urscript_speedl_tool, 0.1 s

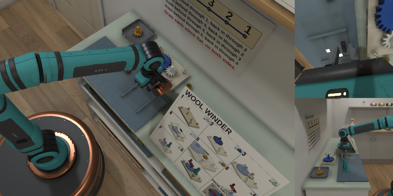R 41 958 531, 0 100 0, 74 0 67, 30. Base. Camera 1001, 4 90 44, 100 -4 0

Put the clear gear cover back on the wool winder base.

speedl(in_tool([-0.001, 0.000, 0.006, 0.00, 0.00, 0.00]), a=5)
rq_move(185)
set_base([0.000, 0.000, 0.00])
